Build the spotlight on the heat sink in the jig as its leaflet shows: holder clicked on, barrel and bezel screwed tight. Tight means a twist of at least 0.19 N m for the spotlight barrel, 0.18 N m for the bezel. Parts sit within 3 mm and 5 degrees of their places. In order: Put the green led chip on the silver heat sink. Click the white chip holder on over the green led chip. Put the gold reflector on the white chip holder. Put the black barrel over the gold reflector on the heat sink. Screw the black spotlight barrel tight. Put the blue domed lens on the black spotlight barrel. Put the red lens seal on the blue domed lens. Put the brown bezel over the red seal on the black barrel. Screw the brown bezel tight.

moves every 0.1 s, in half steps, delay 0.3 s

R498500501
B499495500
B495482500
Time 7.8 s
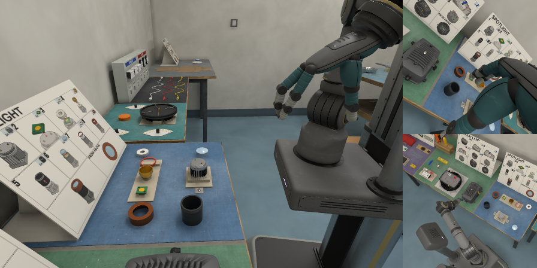C527 R545527327500600499401500513081t513490603i518589604m503589605e598489400

B491467500
R502494512 B488459500
R501496507 B489461501
B492473501
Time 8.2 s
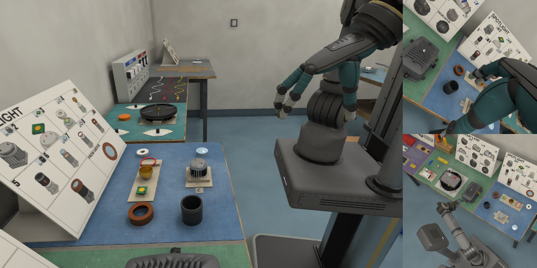C527 R546528331501600500401501513081t513490603i518589604m503589605e599489403

hold
hold
hold
hold
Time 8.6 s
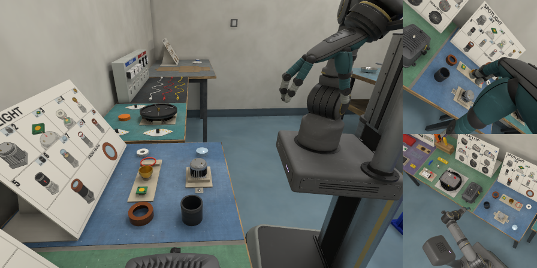C527 R553527346500600499401500513081t513490603i518589604m503589605e606489417

hold
hold
R471506509t500501500i500499500m500499500
R440512516500498500500t500506501i500494501m500493500
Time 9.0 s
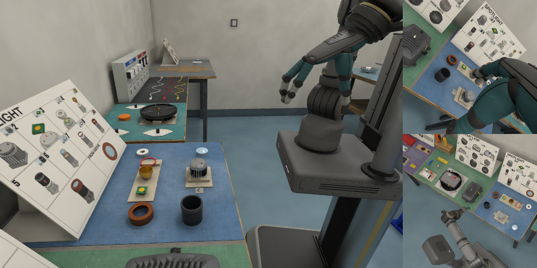C527 R553527345500600500401500513081t513490603i518589604m503589605e606489417

R411520525500496500500t500511501i500489501m500488500
R397524529t500515501i500486501m500488500
R386528532500496500500t500513500i500488500m500488500
R383532535498496501500t500511500i500489500m500488500
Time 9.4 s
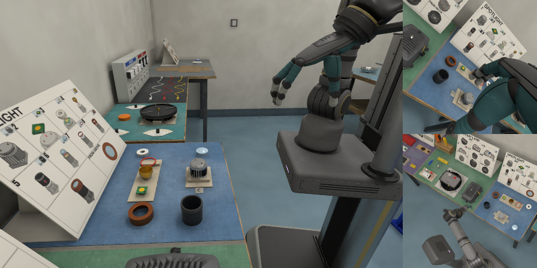C527 R544529346500600500401500512075t513495604i518583605m503583605e604489417

R380538537498494501500t500504500i500498500m500497500
R383542538498494501500t501516498i500490499m500494499
R383544538500494500500t500503500i500497500m500497500
R385544536500494500500t500511498i500492499m500494499
